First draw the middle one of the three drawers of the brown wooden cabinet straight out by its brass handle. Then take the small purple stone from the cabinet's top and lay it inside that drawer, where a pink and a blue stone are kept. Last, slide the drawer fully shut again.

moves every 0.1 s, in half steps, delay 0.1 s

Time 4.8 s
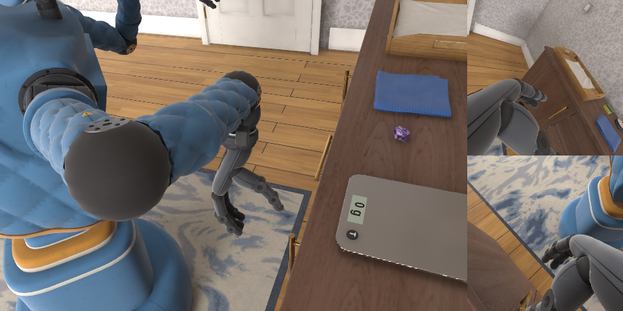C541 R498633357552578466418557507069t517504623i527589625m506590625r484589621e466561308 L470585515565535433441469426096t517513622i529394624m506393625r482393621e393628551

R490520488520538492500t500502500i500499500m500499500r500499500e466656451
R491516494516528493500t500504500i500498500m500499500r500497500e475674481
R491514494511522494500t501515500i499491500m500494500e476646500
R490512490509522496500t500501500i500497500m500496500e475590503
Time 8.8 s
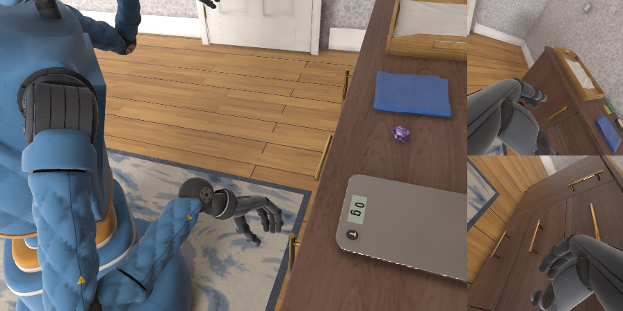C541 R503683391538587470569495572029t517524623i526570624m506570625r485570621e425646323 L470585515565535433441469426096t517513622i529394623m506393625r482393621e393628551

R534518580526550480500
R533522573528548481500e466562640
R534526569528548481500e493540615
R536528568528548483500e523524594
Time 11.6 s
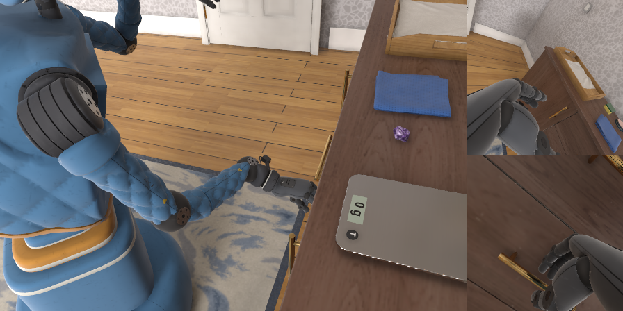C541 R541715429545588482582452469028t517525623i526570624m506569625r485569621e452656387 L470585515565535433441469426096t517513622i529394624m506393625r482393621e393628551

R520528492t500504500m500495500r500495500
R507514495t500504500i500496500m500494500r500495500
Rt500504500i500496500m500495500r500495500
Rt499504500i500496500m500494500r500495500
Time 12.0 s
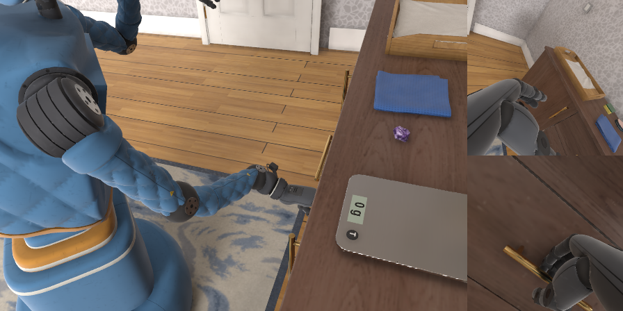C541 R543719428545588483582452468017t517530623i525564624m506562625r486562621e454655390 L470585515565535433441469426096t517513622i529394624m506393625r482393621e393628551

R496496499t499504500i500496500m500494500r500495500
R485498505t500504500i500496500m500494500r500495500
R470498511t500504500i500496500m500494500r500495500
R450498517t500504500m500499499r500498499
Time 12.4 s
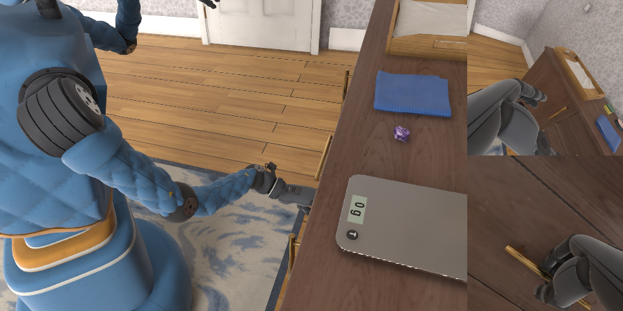C541 R541719428545587483582452469009t517535624i525562625m506558627r486562623e453655389 L471585515565535433441469426096t517513622i529394624m506393625r482393621e393628551

R428498525t500504500i500499499m500497498
R413498533t500504500i500498499
R408498534500500500500t500504500e461512501
R408498536t500504500e469508500
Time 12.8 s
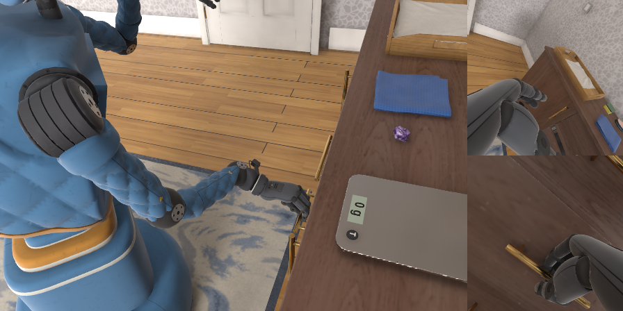C541 R526719434545588483582452469005t517539624i525563625m506559626r486563623e444659388 L470585515565535433441469426096t517513622i529394623m506393625r482393621e393628551

R408498534t500503499i500496499m500495498e475506505
R406498535t502512495i499490497m500492497r501494498e482502507
R406498535t503522489i499484494m500489495r501492497e486500510
R406498535t504526486i498481493m500487494r501491497e489500516
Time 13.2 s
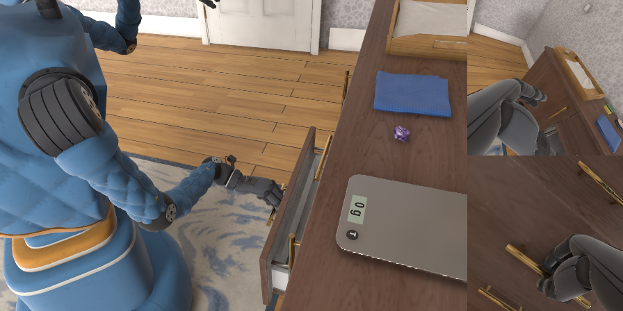C541 R507719442545587483582452469000t518547621i525561624m506556625r486561622e440660388 L470585515565535433441469426096t517513622i529394624m506393625r482393621e393628551

R406496535t503522487i499483493e494496521
R408494536t503520489i499483493e497494526
R410492534e498492530
R419492530e498492532
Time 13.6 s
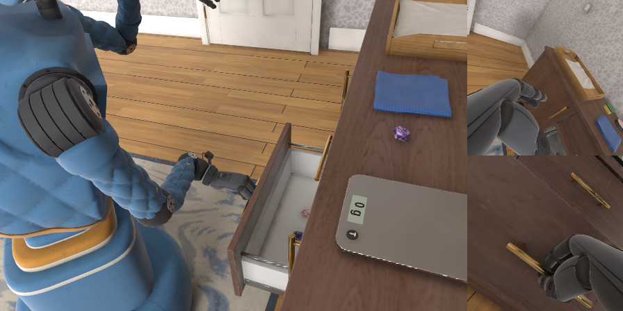C541 R489720448545588483582452469000t517549620i525559624m506554624r486560622e439659392 L470585515565535433441469426096t517513622i529394623m506393625r482393621e393628551

R432492526t503515493i499487496m500494497r500495498e496492532
R447492521t501505498i500496499m500498499r500499499e499492528
R461494515t500499500i500501500m500501500r500501500e500492522
R478494508i500501500m500501500r500502500
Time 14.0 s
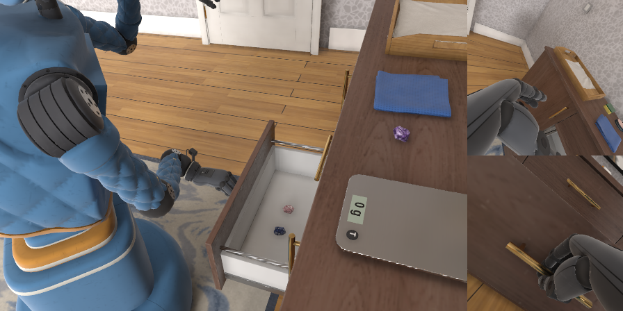C541 R478720453545587483582452469000t518548620i525561624m506555625r486561622e439658397 L470585515565535433441469426096t517513622i529394624m506393625r482393621e393628551

R489492504t500498500i500501500m500501500r500501500
Rt500498500i500501499m500501499r500501500
Rt499491501i500504499m500507499r500504499
Rt499482503i501511500m500513499r499508499
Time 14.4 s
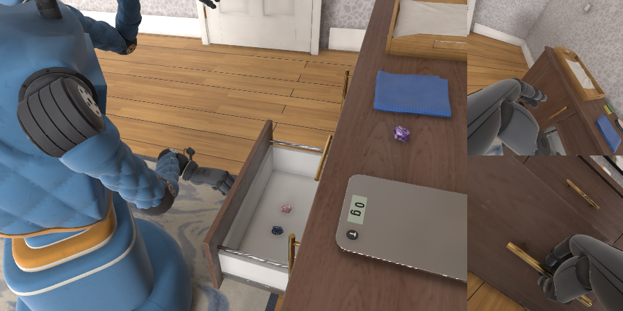C541 R477720453545588483582452469001t517545620i525565624m506560625r486565622e439658398 L470585515565535433441469426096t517513622i529394624m506393625r482393621e393628551

R496494501t500481503i501514500m500515499r499508499
Rt500485502m500512499r499508498
Rt500491501i500502500m500503500r500504499
R498488502i500496500m500498500r500499500
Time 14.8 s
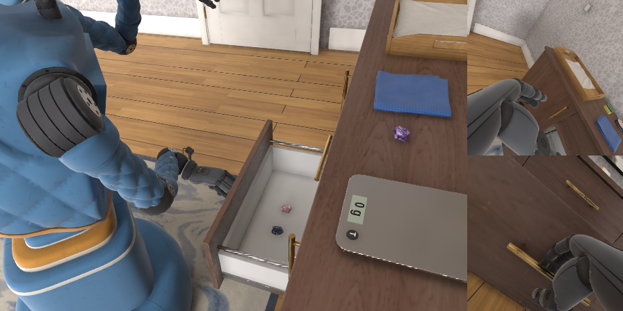C541 R477720453545588483582452469034t517526623i526578624m506575624r485574620e439657398 L470585515565535433441469426096t517513622i529394624m506393625r482393621e393628551

R491470504502498500500i499494500
R487452514504490503500i500495500m500497500
R485438528505480505500r500498500
R487430536509474508500r500499500
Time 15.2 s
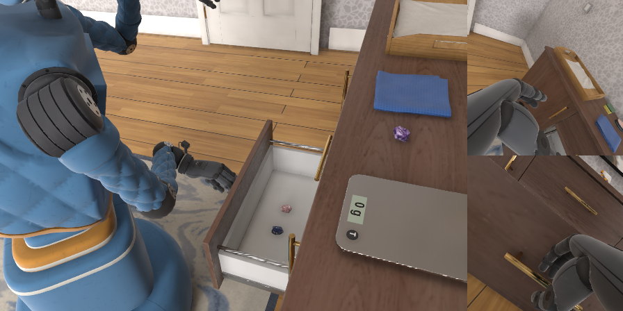C541 R474710457544589489585454474031t517524624i526571624m506571624r485571621e441658394 L470585515565535433441469426096t517513622i529394623m506393625r482393621e393628551

R493432537511470508500e524502470
R504436535513466508500e528500469
R513434531513466508500e541494467
R520424522511468506500t500499500i500501500m500501500r500501500e551488467
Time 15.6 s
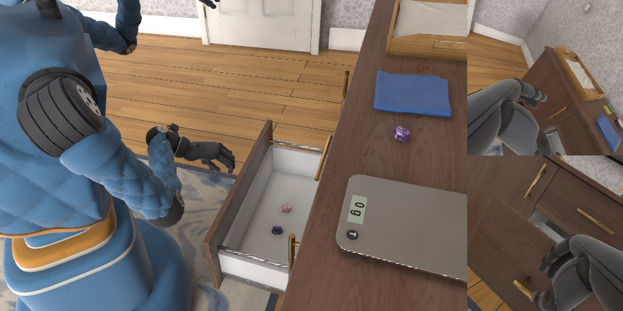C541 R474696466538592507592462493030t517523624i526571624m506570624r485571621e448658387 L470585515565535433441469426096t517513622i529394624m506393625r482393621e393628551

R526412511509470504500e557482466
R533402500507474503500t500497500i500502500m500503500r500502500e557478466
R537400487506482501500r500502500e555476469
R539402477502488498500t500496500i500503500m500503500r500503500e552476473
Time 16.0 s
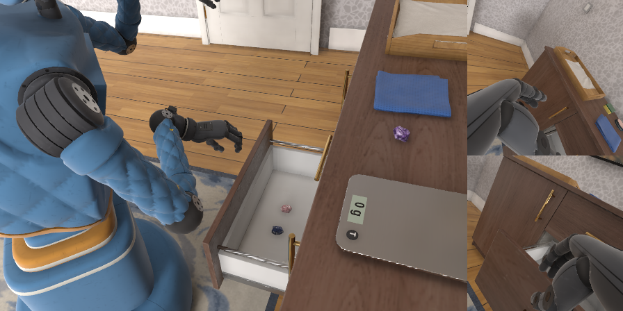C541 R481675467533592519593464509035t517521624i526572624m506573624r485573621e461653380 L470585515565535433441469426096t517513622i529394623m506393625r482393621e393628551

R542404469499492496500e549474477
R543408465497492495500t500497500i500503500m500503500r500503500e549470479
R544410461495492495500e549466479
R548412460493492495500t500497500i500503500m500503500r500503500e551462477
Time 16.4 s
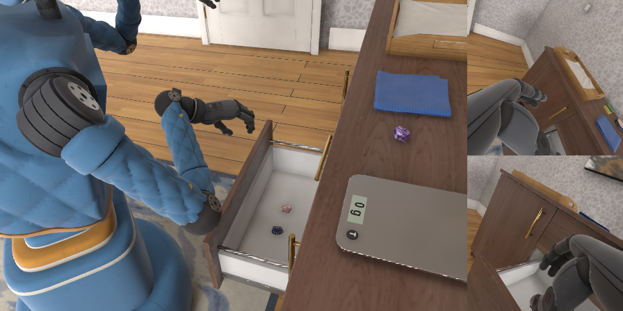C541 R491655459535592520591462516041t516518624i526576624m506576624r485576621e471647374 L470585515565535433441469426096t517513622i529394623m506393625r482393621e393628551

R552414459489490494500e551456475
R557418458485486495500t500496500i500504500m500503500r500504500e553450469
R561422456480482496500e552442459
R565428455478478496500t500496500i500503500m500504500r500504500e548438450
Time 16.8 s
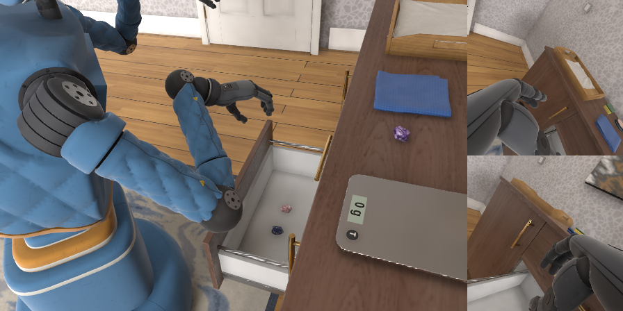C541 R504638450536592513587462530048t516514624i527579624m506579624r484580621e483636367 L470585515565535433441469426096t517513622i529394623m506393625r482393621e393628551

R570434454476474498500r500502500e543434443
R574440451475474501500t500497500i500503500m500504500r500503500
R577444449477476502500
R577446449481480503500t500498500i500503500r500502500
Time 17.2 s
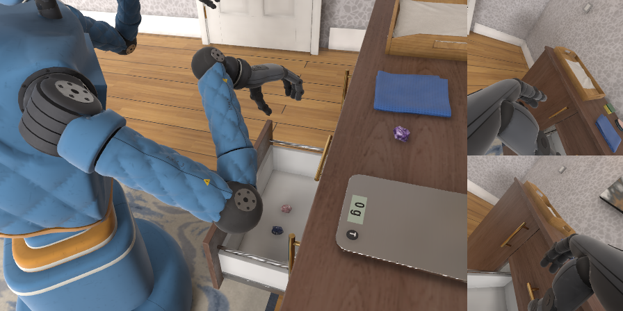C541 R520624439535594503579469553055t516511624i527582624m506583624r484583621e491621354 L470585515565535433441469426096t517513622i529394623m506393625r482393621e393628551

R577448447483484505500
R575448445485486505500r500501500
R576450443485488505500
R576454441487490506500
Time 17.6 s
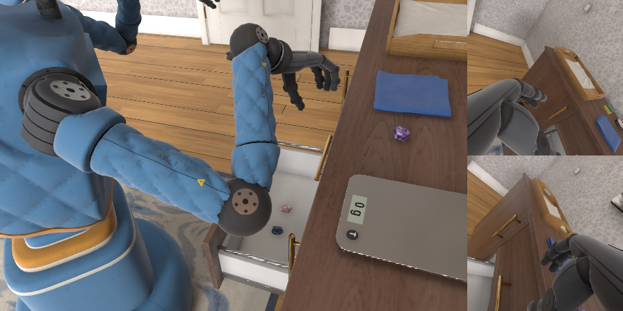C541 R537614427531595494573480565057t516510624i527584624m506584624r484584621e494610346 L470585515565535433441469426096t517513622i529394624m506393625r482393621e393628551

R576456441489494504500
R578460439489496504500
R580466440491494504500
R578478439491496504500
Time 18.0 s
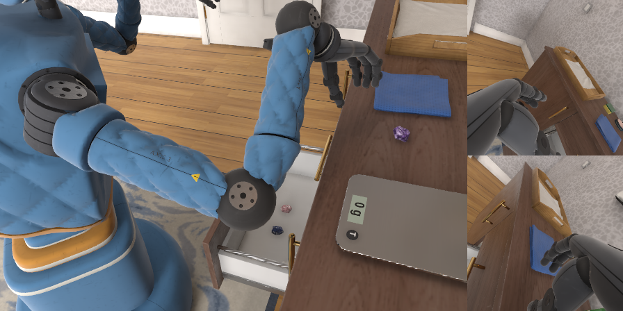C541 R555606413527596488571489570057t516510624i527584624m506584624r484584621e495602343 L470585515565535433441469426096t517513622i529394623m506393625r482393621e393628551

R574494443491498504500
R561508454
R540518471498500500500
R521518486e500500498
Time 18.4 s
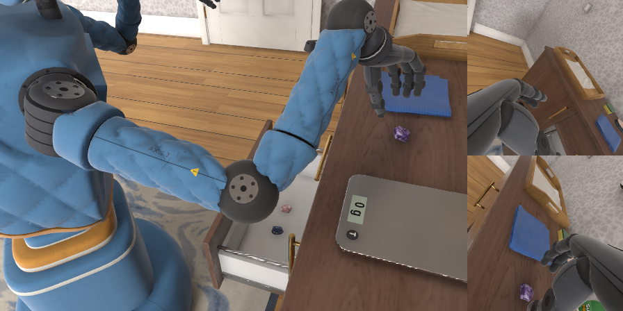C541 R569607403524596484570494571057t516510624i527584624m506584624r484584621e496599343 L471585515565535433441469426096t517513622i529394624m506393625r482393621e393628551

R507508495
hold
hold
hold
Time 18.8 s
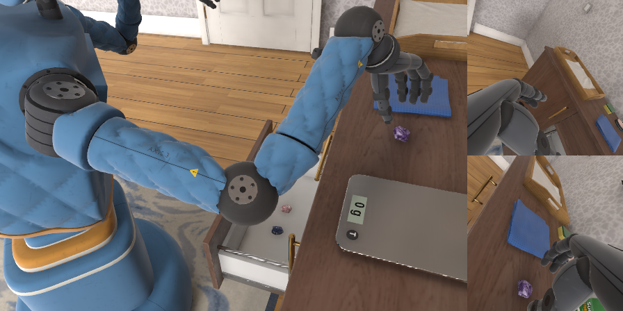C541 R570609402525596484570494571057t516510624i527584624m506584624r484584621e495599342 L470585515565535433441469426096t517513622i529394624m506393625r482393621e393628551

hold
hold
R496496501
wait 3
R504516501i500499500
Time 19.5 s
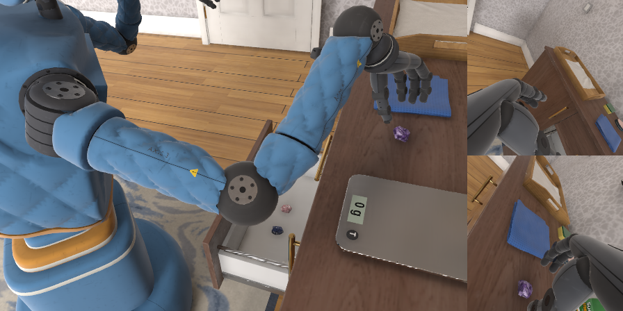C541 R570608402525596484570494571057t516510624i527584624m506584624r484584621e495599342 L470585515565535433441469426096t517513622i529394624m506393625r482393621e393628551

R510538502t501500500r500499500
R514554501
R515556497
R511548494
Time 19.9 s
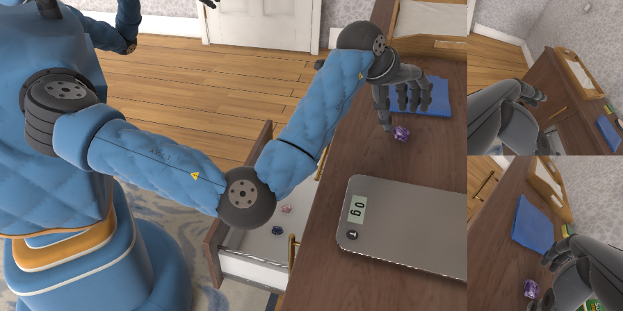C541 R572618403525596484570494571057t517510624i527583624m506584624r484583621e494603342 L470585515565535433441469426096t517513622i529394623m506393625r482393621e393628551

R507536495t500503500i500497500m500497500r500497500
R505518497t500508500i499491500m500492500r501492500
R500510498t500512500i499488500m500488500r501488500
Rt500512500i499488500m500488500r501488500
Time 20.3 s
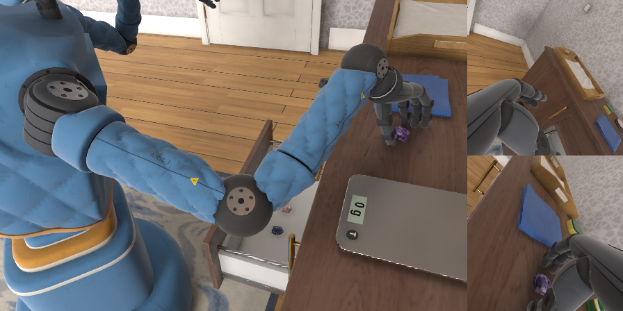C541 R574624402525595484570494571050t516511624i526577624m506578624r485578621e494605342 L470585515565535433441469426096t517513622i529394624m506393625r482393621e393628551

Rt501511500i499489500m500488500r501488500
R500508500500498500500t502511500i499489500m500488500r501488500
Rt502512500i499489500m500489500r501489500
R498508500t502514500i500495500m500495500r500495500
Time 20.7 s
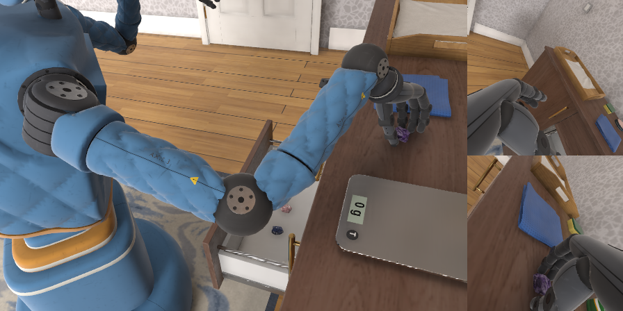C541 R574624402525595483570494571028t515519624i525564625m506563625r486563621e494605342 L470585515565535433441469426096t517513622i529394623m506393625r482393621e393628551

R496506499t502503500i500499500m500499500r500496500
R496498499t502507498i500497499m500499499r500497500
R496484499t503510497i500495498m500497498
R496462501
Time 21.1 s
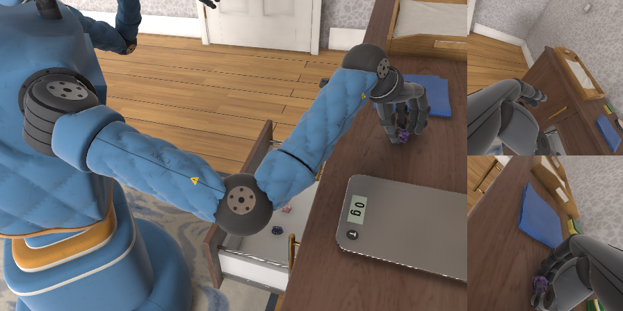C541 R574623402524596484570494571024t516522624i525563625m506562625r487557621e494605342 L471585515565535433441469426096t517513622i529394623m506393625r482393621e393628551

R494444501t501511498i499492498m500495498r500497500
R494448501t500508499i499493499m500495499r500498500
R496460501
R498476500
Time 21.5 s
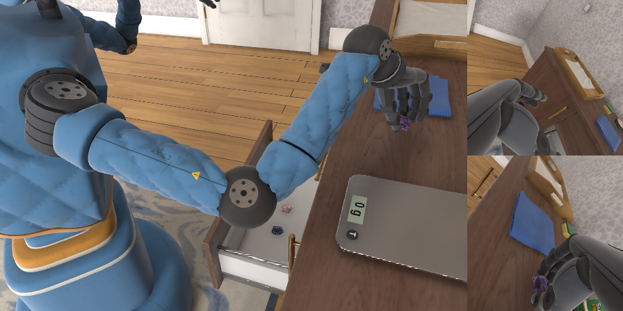C541 R574614402525596484570494572024t515521624i525562625m506561625r487554621e496601343 L470585515565535433441469426096t517513622i529394624m506393625r482393621e393628551

Ri500495498
hold
hold
R483488505500498500500
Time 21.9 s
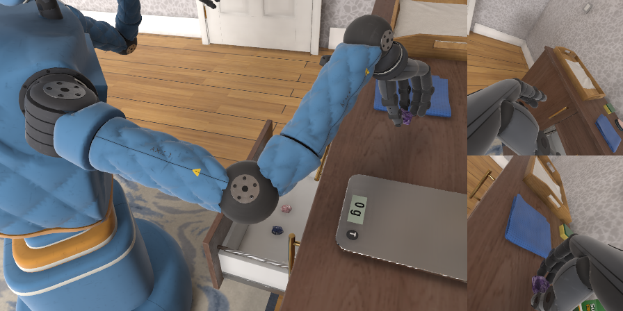C541 R574612402525596484570494572024t515521624i525561625m506561625r487554621e496600344 L470585515565535433441469426096t517513622i529394624m506393625r482393621e393628551

R465482514500496498500i500496499m500497499
R443486522500492498500
R423500530500488498500
R410510534500486498500
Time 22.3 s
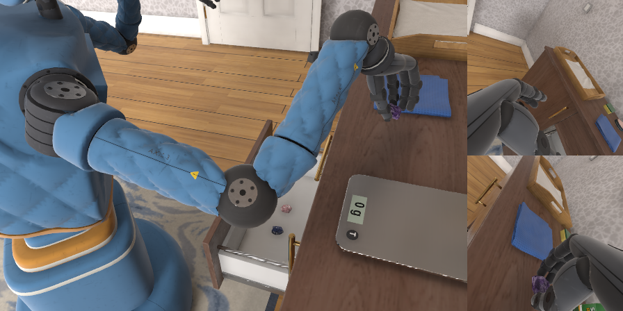C541 R564610406527595485566493575024t515521624i525562625m506561625r487554621e494602340 L470585515565535433441469426096t517513622i529394624m506393625r482393621e393628551

R406518537500484498500
R406526537500484498500m500496498e483518481
R406534537500482498500t500510498i500495498e483518483
R410544536500480498500e483526485
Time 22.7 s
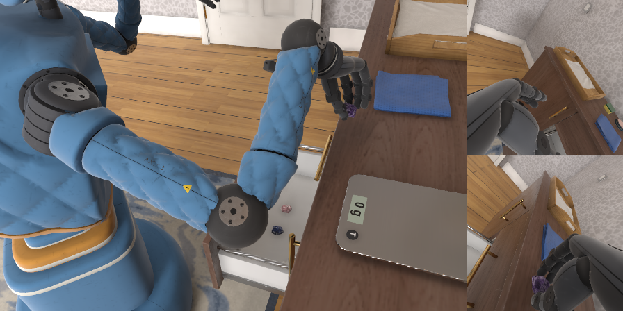C541 R544615414531594489556491582024t515521624i525562625m506561625r487554621e490606335 L470585515565535433441469426096t517513622i529394624m506393625r482393621e393628551

R416554535500480500500i500495499e484528489
R425564531500480500500
R436574527498478498500
R452588519498476498500
